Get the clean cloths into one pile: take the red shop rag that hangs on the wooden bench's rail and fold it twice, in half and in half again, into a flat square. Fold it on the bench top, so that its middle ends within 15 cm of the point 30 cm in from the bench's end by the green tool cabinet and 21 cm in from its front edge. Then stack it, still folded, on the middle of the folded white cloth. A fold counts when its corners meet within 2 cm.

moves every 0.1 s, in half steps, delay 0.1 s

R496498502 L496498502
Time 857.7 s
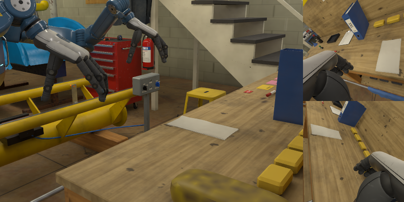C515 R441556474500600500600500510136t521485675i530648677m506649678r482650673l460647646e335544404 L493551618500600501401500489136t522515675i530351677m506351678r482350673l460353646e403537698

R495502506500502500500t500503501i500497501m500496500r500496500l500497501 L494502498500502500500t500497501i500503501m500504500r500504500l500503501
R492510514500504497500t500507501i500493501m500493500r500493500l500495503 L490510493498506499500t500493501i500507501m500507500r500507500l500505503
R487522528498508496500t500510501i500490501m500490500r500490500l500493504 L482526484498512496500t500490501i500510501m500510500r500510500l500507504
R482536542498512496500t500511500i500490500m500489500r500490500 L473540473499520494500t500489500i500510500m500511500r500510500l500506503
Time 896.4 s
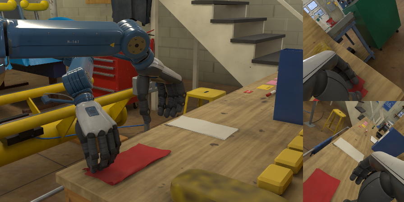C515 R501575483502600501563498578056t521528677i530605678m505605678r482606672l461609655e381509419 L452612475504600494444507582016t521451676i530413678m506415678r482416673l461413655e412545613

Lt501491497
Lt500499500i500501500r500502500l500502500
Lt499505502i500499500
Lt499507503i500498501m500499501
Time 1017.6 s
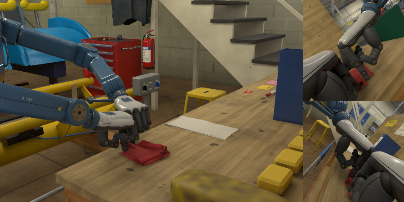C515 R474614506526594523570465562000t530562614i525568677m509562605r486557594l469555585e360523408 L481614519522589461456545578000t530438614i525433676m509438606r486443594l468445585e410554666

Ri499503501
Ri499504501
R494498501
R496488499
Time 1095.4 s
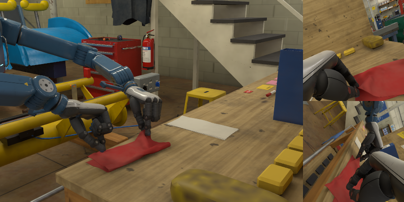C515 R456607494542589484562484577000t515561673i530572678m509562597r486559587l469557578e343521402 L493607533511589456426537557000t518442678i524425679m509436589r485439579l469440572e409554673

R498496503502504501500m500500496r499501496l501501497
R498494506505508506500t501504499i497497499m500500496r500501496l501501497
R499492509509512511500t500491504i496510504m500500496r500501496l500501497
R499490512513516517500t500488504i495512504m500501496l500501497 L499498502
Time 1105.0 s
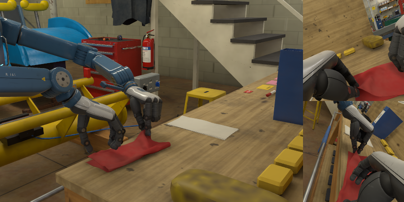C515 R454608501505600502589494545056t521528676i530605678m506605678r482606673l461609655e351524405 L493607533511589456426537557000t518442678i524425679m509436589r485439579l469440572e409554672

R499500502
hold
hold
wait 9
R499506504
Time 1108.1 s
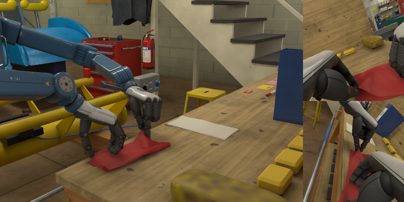C515 R455612501504600502589496545050t521528677i530600678m506599678r482601673l461604655e354525406 L493607533511589456426537557000t518442678i524425679m509436589r485439579l469440572e409554672

R506508505i500495500m500494500r500495500l500495500
R505508504t500501500i500495500m500494500r500495500l500495500
R505508504i500495500m500494500r500495500l501495500
R505508504i500495500m500494500r500495500l501495500
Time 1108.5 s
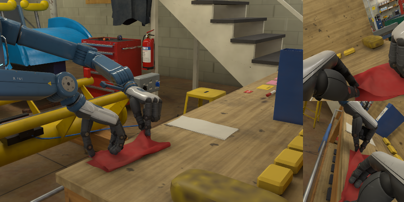C515 R456612502503600502589496545047t521525677i530594678m506592678r483594673l460598655e356526406 L493607533511589456426537557000t518442678i524425679m509436589r485439579l469440572e409554672

R505508504i500495500m500494500r500495500l500495500
R505508504i500495500m500494500r500495500l500495500
R506508505i500495500m500494500r500495500l500495500
R506508505i500494500m500494500r500495500l500495500
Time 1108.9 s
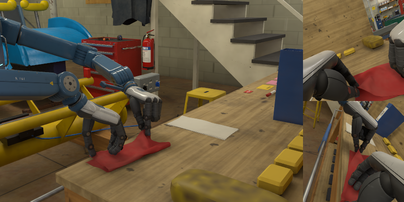C515 R457612503503600502589497545042t521523677i530588678m506584678r483588673l461591655e357526407 L493607533511589456426537557000t518442678i524425679m509436589r485439579l469440572e409554672

R505508504i500494500m500494500r500495500l500495500
R505508504i500494500m500494500r500495500l500495500
R505508504i500494500m500494500r500495500l500495500
R505508504i500494500m500494500r500495500l500495500
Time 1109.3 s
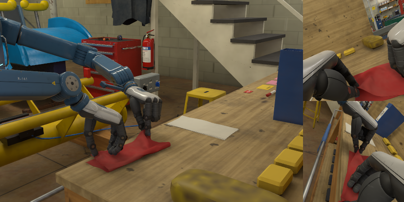C515 R459612503503600502589496545033t521524677i530581678m506576679r482582673l461585655e358527407 L493607533511589456426537557000t518442678i524425679m509436589r485439579l469440572e409554672

R505508504i500494499m500494499r500495500l500495500
R505508504i500493499r500495500l500495500
R504508505i500494500r500495500l500495500
Rr500495500l501495500
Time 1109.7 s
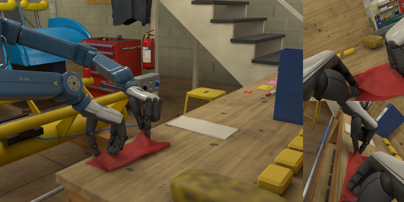C515 R460612504503600502589496545026t521524677i530573678m506570678r482575673l460579655e359527408 L493607533511589456426537557000t518442678i524425679m509436589r485439579l469440572e409554672

Rt501515498i500499499m500499499r500495500l501495500
R500508500t502525497i500495498m500496499
Rt503531494i499491496m500494497
Rt503525495i499490497
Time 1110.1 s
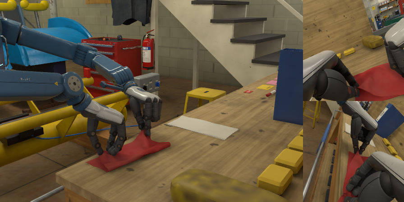C515 R460613504504600502589496545006t521541675i530568677m506567677r482570673l461573655e359528408 L493607533511589456426537557000t518442678i524425679m509436589r485439579l469440572e409554672

Rt502516496i499491497
hold
Rt502514496
Rt502515496
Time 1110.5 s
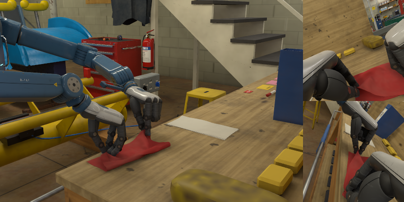C515 R460613504505600502589495545000t522550674i529566677m506565675r482570673l461573655e359528408 L493607533511589456426537557000t518442678i524425679m509436589r485439579l469440572e409554672

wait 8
R497498500
R497492500
R498484499
R498480499
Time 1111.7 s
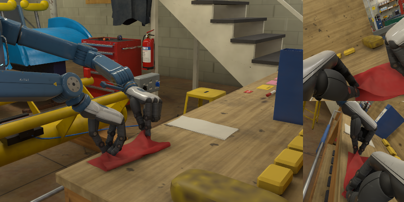C515 R460612504505600502589495545000t522551674i529566677m506566676r482570673l461573655e359527408 L493607533511589456426537557000t518442678i524425679m509436589r485439579l469440572e409554672

R500478497
R502476497
R505474494
R506476492
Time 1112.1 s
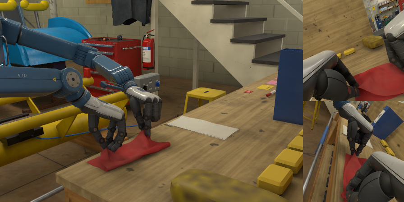C515 R461608503505600502589494545000t522552674i529566677m506566676r482570673l461573655e358526407 L493607533511589456426537557000t518442678i524425679m509436589r485439579l469440572e409554672

R509476491
R509478491
R504486495
R498494499
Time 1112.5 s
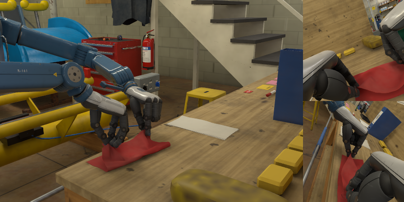C515 R463603501505600503589494545000t522552674i529566677m506566676r482570673l461573655e357525407 L493607533511589456426537557000t518442678i524425679m509436589r485439579l469440572e409554672

hold
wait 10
R500494500 L500494500
R502492497500496500500 L501490498
R506490492500494500500 L505484494
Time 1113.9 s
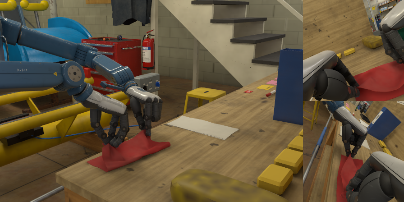C515 R463603500505600502589494545000t522552674i529566677m506566676r482570673l461573655e357524407 L493607533511589456426537557000t518442678i524425679m509436589r485439579l469440572e409553672

R508486489500492500500 L508480489
R512482487500490500500 L512474487
R513480485501488498500 L513472485
R514480483501488498500 L516470484
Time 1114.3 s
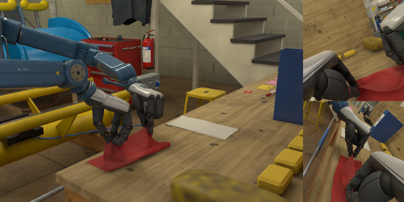C515 R466600497505600503586495551000t522552674i529566677m506566676r482570673l461573655e356524406 L496603530511589456426537557000t518442678i524425679m509436589r485439579l469440572e410551670

R516480482500488500500 L514470483
R518482481500490500500 L518474481502498501500
R521486478500492500500 L521476478
R523490475500492500500 L524476478502498501500
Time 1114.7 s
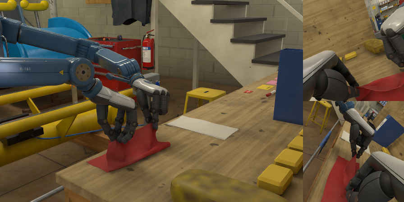C515 R470597493505600503581494558000t522552674i529566677m506566676r482570673l461573655e357523406 L501597526510590457426535557000t518442678i524425679m509436589r485439579l469440572e413546664

R523490475500492500500 L522480476503498502500e515474449
R526490474498492499500 L523480475503498502500e513472448
R526490474498494499500 L523478475503498502500
R522492476500496500500 L520482480
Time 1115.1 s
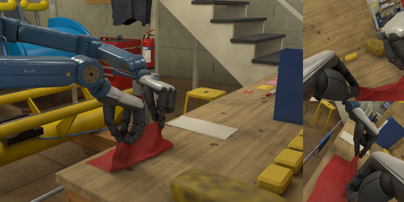C515 R476595487504600503577494563000t522552674i529566677m506566676r482570673l461573655e358523407 L506594520508591459424532557000t518442678i524425679m509436589r485439579l469440572e416540655

R518492481500496500500 L517484483502498501500
R513492489498496499500 L511488488
R507494493 L506490495501498498500
L500494500501498498500
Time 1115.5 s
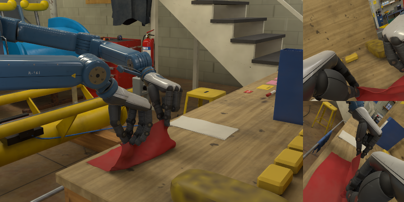C515 R480594483504600503575495566000t522552674i529566677m506566676r482570673l461573655e360523408 L510591516507592460423530557000t518442678i524425679m509436589r485439579l469440572e417537648

L497496500
hold
hold
R499498502500498500500
